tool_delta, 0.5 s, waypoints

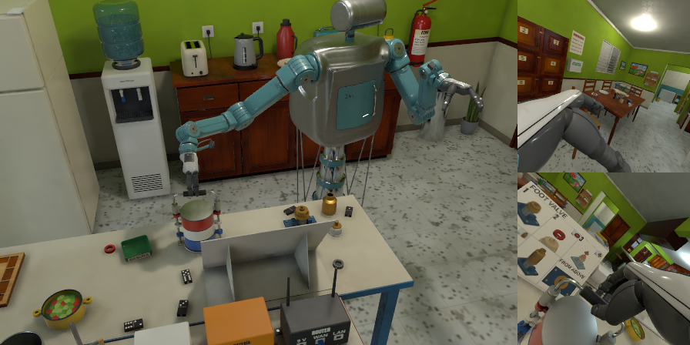R -243 858 1202, 3 95 -31, 8 -31 -95, 13, tips 16 33 124, 24 61 126, 5 62 125. L 724 639 1394, -18 50 -85, -95 14 29, 96, tips 15 12 123, 21 -106 124, 4 -106 125. Base. Camera 1097, -1 54 84, 100 2 0

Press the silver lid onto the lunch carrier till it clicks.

R500496514500501500487t502529487i496478491m500491497 L500501500 B500500500
